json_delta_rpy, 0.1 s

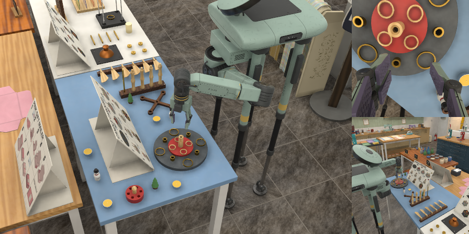R 522 237 130, 0 0 -100, 74 -67 0, 57. Base. Camera 1065 1433 1430, -29 -66 -70, -93 38 2

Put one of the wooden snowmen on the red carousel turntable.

{"arm": {"position": {"x": -4.2, "y": -16.7, "z": 0.6}, "rotation": {"roll": 0.2, "pitch": -0.2, "yaw": -3.3}, "grip": 0.49}}
